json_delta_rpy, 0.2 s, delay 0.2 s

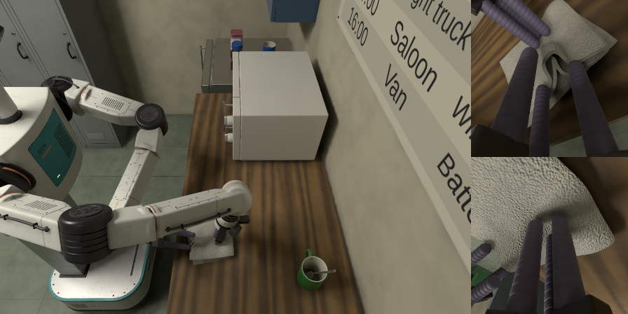R 673 -217 887, -25 -6 -97, 94 22 -26, 14. L 575 -227 907, 91 3 -41, -18 -87 -46, 40. Camera 725 -676 1842, 1 66 -75, 100 -1 0

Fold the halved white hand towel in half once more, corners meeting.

{"right": {"grip": 0.13}, "left": {"position": {"x": 13.4, "y": -1.0, "z": 0.1}}}
